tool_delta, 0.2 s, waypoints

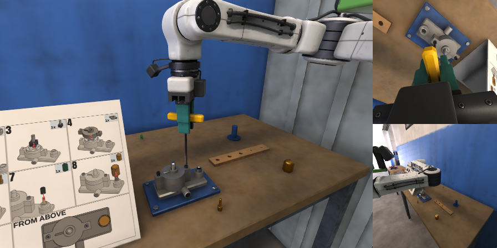R -4 173 419, 0 100 -1, -30 -1 -96, 20. Base. Camera 364, -1 37 93, 100 2 0

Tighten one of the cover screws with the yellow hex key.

R500501500500500500480 B500500500
